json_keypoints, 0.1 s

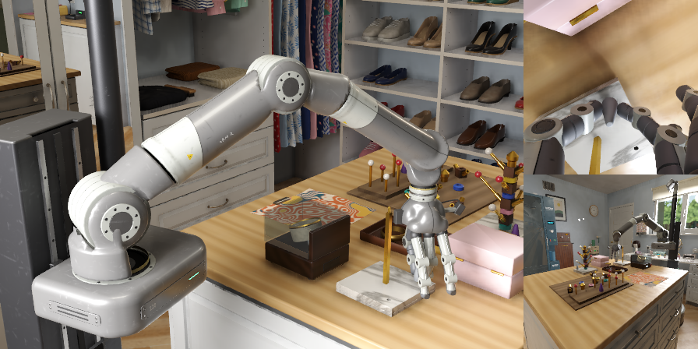R 459 562 54, 3 -2 -100, 66 -75 4, 17, tips 0 -22 176, 30 94 176, 0 18 178, -30 94 176. Base. Camera 865 -888 823, -46 82 -34, 88 48 -2
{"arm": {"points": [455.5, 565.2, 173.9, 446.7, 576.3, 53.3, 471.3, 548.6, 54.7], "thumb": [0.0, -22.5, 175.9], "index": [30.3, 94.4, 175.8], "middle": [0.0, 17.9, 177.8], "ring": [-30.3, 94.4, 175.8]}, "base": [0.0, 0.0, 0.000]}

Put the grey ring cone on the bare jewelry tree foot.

{"arm": {"points": [456.5, 563.7, 172.9, 451.9, 570.6, 52.7, 466.7, 553.9, 53.2], "thumb": [0.0, -16.2, 173.4], "middle": [0.0, 8.8, 174.5]}}
